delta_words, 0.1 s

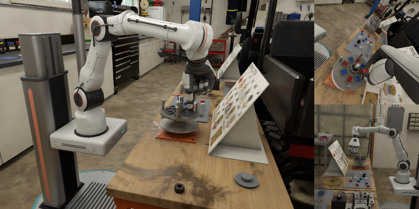R 137 295 851, -1 100 -1, 31 2 95, 3, tips 22 48 176, 22 82 178, 9 64 89, -15 60 80, -31 59 72. Base. Camera 419, 0 33 94, 100 -1 0

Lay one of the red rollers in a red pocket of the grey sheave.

R right 1 down 2 away 1 tipnear 1 close 3t501512496i502488496m500500500r500500500l501500500 B500500500
